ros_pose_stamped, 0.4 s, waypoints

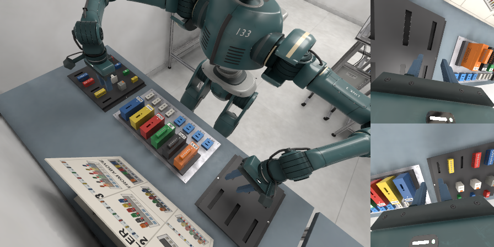R 467 -246 110, 0 0 -100, 0 -100 0, 30. L 408 330 64, 26 -33 -91, 0 -94 34, 46. Base. Camera 689 271 668, -46 -29 -84, -66 74 11
right_pose: {position: {x: 0.4671, y: -0.2457, z: 0.1099}, orientation: {x: -1.000, y: -0.002, z: -0.001, w: 0.001}}
right_gripper: {position: 0.0297}
left_pose: {position: {x: 0.4079, y: 0.3298, z: 0.0635}, orientation: {x: 0.976, y: 0.022, z: 0.129, w: 0.171}}
left_gripper: {position: 0.0458}
base: {forward: 0.0000, left: 0.0000, turn_left: 0.000}

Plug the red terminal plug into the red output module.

right_pose: {position: {x: 0.4747, y: -0.3794, z: 0.1030}, orientation: {x: -1.000, y: -0.002, z: -0.002, w: -0.001}}
left_pose: {position: {x: 0.4081, y: 0.3298, z: 0.0630}, orientation: {x: 0.977, y: 0.022, z: 0.129, w: 0.171}}
base: {forward: -0.0001, left: -0.0001, turn_left: 0.000}
